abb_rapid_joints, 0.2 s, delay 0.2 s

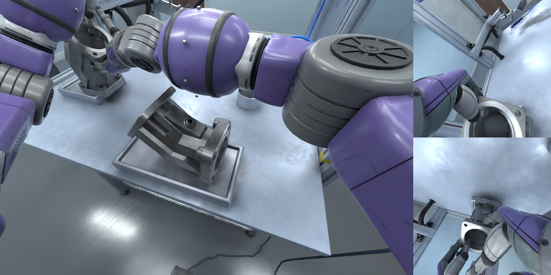R joints 123 -19 -93 63 -119 18 46, 516 422 202, 40 86 33, -5 38 -92, 96, tips 15 -12 123, 21 106 124, 4 109 125, -13 107 121. L joints 100 49 -26 83 14 -109 25, 570 511 203, -10 31 -95, -73 -67 -14, 12, tips 13 -32 123, 17 -58 124, 4 -61 124, -13 -58 122. Torso joints 375. Camera 177 27 349, 60 21 -77, 33 -94 0
T_ROB_R: MoveAbsJ [123.0,-19.3,-93.1,63.0,-118.6,17.6,46.1], vmax, fine, tool0;
T_ROB_R: g_MoveTo 96.0;
T_ROB_R: Set_thumb [14.8,-11.9,122.8];
T_ROB_R: Set_index [21.4,106.2,124.0];
T_ROB_R: Set_middle [3.6,109.3,124.9];
T_ROB_R: Set_ring [-12.9,106.6,121.3];
T_ROB_L: MoveAbsJ [100.0,49.2,-25.7,82.6,14.0,-109.5,24.5], vmax, fine, tool0;
T_ROB_L: g_MoveTo 12.0;
T_ROB_L: Set_thumb [13.1,-32.2,123.4];
T_ROB_L: Set_index [17.0,-57.5,124.3];
T_ROB_L: Set_middle [3.8,-60.9,124.3];
T_ROB_L: Set_ring [-13.2,-58.0,121.9];
Set_torso [375.4];

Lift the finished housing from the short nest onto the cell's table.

T_ROB_R: MoveAbsJ [122.8,-18.5,-91.1,64.7,-121.5,18.1,47.7], vmax, fine, tool0;
T_ROB_R: g_MoveTo 92.1;
T_ROB_R: Set_index [21.4,105.5,124.0];
T_ROB_R: Set_middle [3.4,101.8,126.7];
T_ROB_R: Set_ring [-11.9,106.8,121.9];
T_ROB_L: MoveAbsJ [103.6,47.7,-26.2,80.1,13.8,-111.8,23.3], vmax, fine, tool0;
T_ROB_L: g_MoveTo 0.0;
T_ROB_L: Set_thumb [19.3,-66.8,106.5];
T_ROB_L: Set_index [19.9,-38.5,116.3];
T_ROB_L: Set_middle [4.6,-51.4,120.5];
T_ROB_L: Set_ring [-12.2,-51.8,119.9];
